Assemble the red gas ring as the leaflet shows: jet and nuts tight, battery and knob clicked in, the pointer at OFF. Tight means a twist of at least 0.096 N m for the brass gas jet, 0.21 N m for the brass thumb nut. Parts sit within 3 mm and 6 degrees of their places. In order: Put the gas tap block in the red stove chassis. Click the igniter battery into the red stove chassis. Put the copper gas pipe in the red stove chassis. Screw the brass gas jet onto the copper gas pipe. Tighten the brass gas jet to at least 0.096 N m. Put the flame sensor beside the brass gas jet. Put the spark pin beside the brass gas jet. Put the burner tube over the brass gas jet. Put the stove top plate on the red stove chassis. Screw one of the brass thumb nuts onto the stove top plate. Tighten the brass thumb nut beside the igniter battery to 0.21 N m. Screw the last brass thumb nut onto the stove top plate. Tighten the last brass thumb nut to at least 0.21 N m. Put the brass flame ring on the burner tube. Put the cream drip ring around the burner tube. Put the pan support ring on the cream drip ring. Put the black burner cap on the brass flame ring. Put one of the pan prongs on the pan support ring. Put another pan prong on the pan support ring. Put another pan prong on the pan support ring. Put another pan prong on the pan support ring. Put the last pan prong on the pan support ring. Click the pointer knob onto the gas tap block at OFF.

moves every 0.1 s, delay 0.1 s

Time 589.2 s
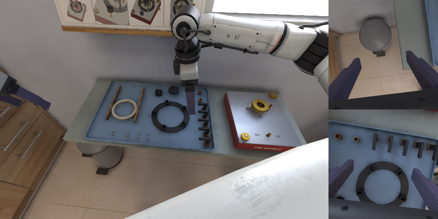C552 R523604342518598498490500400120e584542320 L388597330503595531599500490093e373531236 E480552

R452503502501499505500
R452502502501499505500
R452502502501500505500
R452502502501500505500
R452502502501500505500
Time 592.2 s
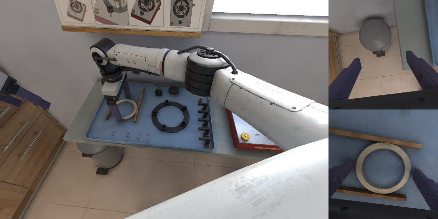C552 R457627349500600500490500400126e522552314 L388597330503595531599500490093e373531236 E480552

R500505500
hold
hold
hold
R500500500500500500494
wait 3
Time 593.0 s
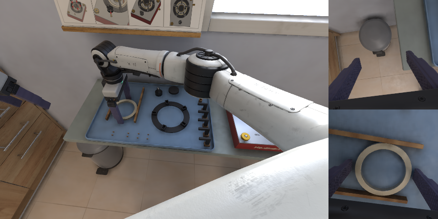C552 R457629349500600500490500400122e522552314 L388597330503595531599500490093e373531236 E480552

R500500500500500500494
hold
R500500500500500500494
hold
R500500500500500500494
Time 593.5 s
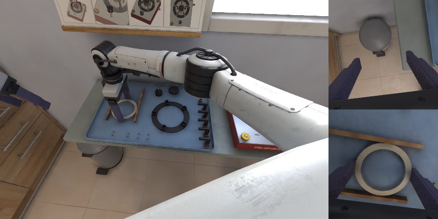C552 R457629349500600500490500400110e522552314 L388597330503595531599500490093e373531236 E480552

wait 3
R500496500
R500492500
R500490500
R500490500
R500490500
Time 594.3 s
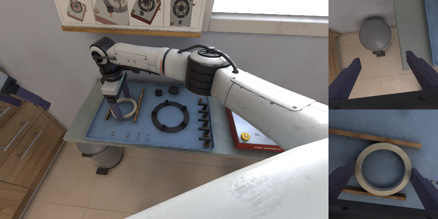C552 R457625349500600500491500400110e523551314 L388597330503595531599500490093e373531236 E480552

R501490500
R508487498
R516483495
R520481495
R522481495
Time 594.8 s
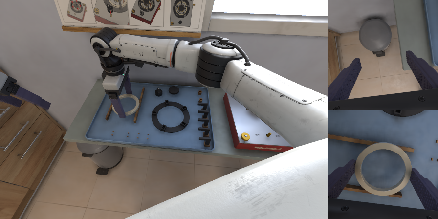C552 R461618348500600501490501400110e529549318 L388597330503595531599500490093e373531236 E480552

R532486495
R544492496
R549495496
R550495495
R550495495
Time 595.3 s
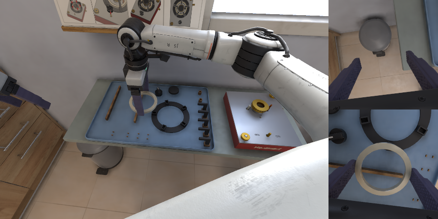C552 R482612345500600501491501400110e552547323 L388597330503595531599500490093e373531235 E480552

R550495496
R549495496
R549495496
R550495496
R550495496
